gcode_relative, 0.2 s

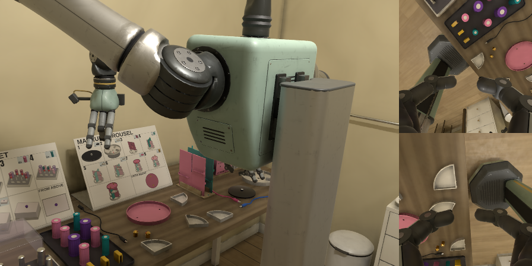R 296 -361 985, -3 2 -100, -100 9 4, 25, tips 0 -24 129, 23 102 129, 0 19 131, -23 102 129. L 436 127 1184, -3 1 -100, 68 -73 -3, 25, tips 0 24 129, 23 -102 129, 0 -19 131, -23 -102 129. Base. Camera -386 724 1492, 60 -75 -27, -77 -64 6

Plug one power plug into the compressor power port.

T1 G91 G1 X4.9 Y11.9 Z-3.9 A0.0 B0.1 C2.2 S22.8
T1 M100 (thumb) 0.0 -1.6 -0.2
T1 M100 (middle) 0.0 -2.5 -0.5
T2 G91 G1 X-1.7 Y4.4 Z-4.1 A0.0 B0.1 C1.3 S23.4
T2 M100 (thumb) 0.0 1.8 -0.5
T2 M100 (middle) 0.0 2.4 -1.0
